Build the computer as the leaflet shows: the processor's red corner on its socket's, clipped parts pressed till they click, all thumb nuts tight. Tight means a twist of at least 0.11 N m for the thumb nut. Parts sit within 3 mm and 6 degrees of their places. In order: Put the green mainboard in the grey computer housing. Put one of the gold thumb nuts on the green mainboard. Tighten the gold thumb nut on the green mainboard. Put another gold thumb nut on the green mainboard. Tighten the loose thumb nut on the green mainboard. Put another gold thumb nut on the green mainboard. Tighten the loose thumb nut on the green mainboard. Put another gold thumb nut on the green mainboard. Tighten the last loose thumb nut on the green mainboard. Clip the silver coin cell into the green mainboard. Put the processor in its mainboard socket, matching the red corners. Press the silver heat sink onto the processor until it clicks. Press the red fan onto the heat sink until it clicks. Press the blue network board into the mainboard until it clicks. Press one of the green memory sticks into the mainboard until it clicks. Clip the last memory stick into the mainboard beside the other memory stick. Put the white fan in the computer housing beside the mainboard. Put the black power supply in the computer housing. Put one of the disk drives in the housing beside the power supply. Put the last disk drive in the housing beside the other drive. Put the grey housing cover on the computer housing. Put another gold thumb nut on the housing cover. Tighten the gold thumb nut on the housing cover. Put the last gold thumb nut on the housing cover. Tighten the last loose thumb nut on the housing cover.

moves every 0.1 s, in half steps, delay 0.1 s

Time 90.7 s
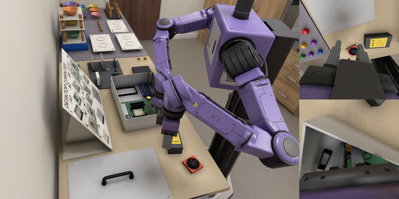C539 R523679440500600500443499418031e526603521 L525645373500600500518500598040e600619349

hold
R502500499502492499500
R502500499500454500500e504514502
R502500499500408500500e505520504
R500500500500372500500e507526507
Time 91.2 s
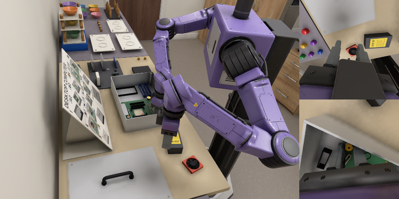C539 R523679440500600500448500414024e526603521 L525645373500600500518500598040e600619349

R501500502500358500500
R498500501500354500500e506522505
R500500500500352500500e506522505
R500500500500352500500e508524504
R500500500500352500500e507520503
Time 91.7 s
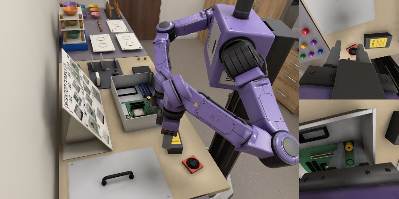C539 R523679440500600500549500413024e528609522 L525645373500600500518500598040e600619349

R500500500500352500500e507518503
R501502502500352500500e507518503
R500500500500352500500e507518503
R500500500500352500500
R500500500500352500500e507516503
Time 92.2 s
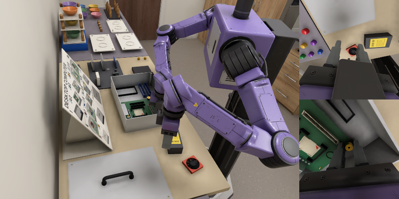C539 R523679440500600500600500499024e529612523 L525645373500600500518500598040e600619349

R500500500498352501500e507516503
R500500500498352501500e508520504
R501500502498352501500e507516503
R501500502500352500500e507514503
R500500500500352500500e507514500
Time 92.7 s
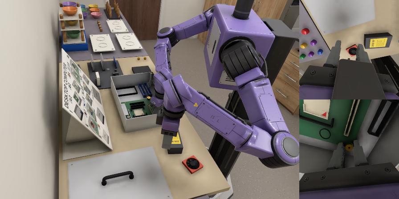C539 R523679440500600500552500586024e530615523 L525645373500600500518500598040e600619349

R500500500500352500500
R500500500500352500500e506512501
R500500500500352500500e507514500
R500500500500352500500
R500500500499352498500e507514503
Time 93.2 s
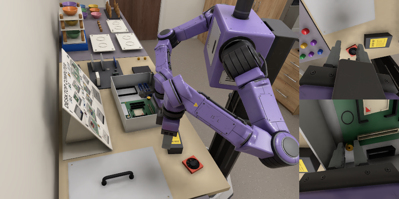C539 R523679440500600500452500588024e532618523 L525645373500600500518500598040e600619349

R500500500497352500500e507512503
R500500500497354500500e507514503
R500500500498360501500e506510501
R500500500500398500500
hold
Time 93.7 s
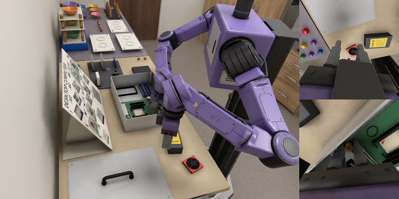C539 R523679440500600500400500505024e533620523 L525645373500600500518500598040e600619349

R500498500500480500500
hold
hold
R501500502500500500476
hold
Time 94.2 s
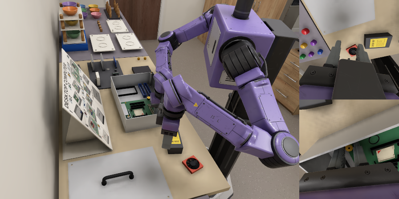C539 R523679440500600500401500489024e533620523 L525645373500600500518500598040e600619349

hold
hold
R500500500500508500500
R500500500500546500500e500500500
R500500500500592500500e500498500
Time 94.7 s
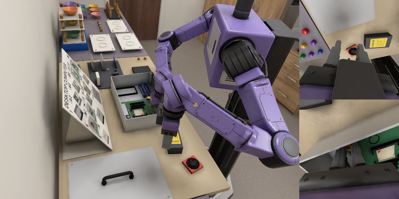C539 R523679440500600500400500495016e532620523 L525645373500600500518500598040e600619349

R500500500500626500500
R500500500500642500500e496492501
R500500500500646500500e494490499
R500500500500648500500e496494501
R500500500502648499500e494490499
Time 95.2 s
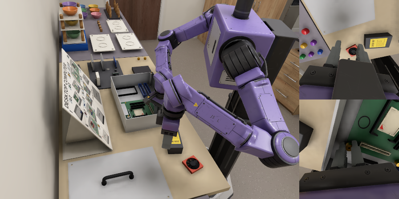C539 R523679440500600500438500578016e532618523 L525645373500600500518500598040e600619349

R500500500502648499500e494488499
R500500500502648499500e494488499
R500500500500648500500
R502500499500648500500e493486497
R502500499502648499500e493486497
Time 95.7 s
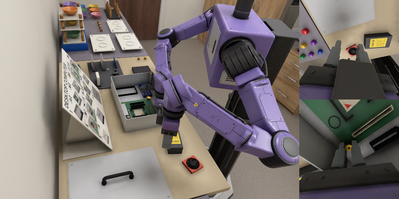C539 R523679440500600500536500593016e530615523 L525645373500600500518500598040e600619349

R502500499502648499500e496490498
R502500499502648499500e495488496
R502500499500648500500
R502500499500648500500e493484497
R502500499500648500500e495484496
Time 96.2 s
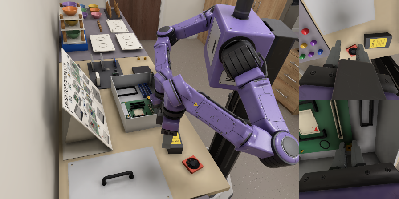C539 R523679440500600500599500516016e529612523 L525645373500600500518500598040e600619349

R500500500500648500500e495486496
R499500498500648500500e495484496
R499500498500648500500e495484496
R499500498500648500500
R499500498500648500500e494480495
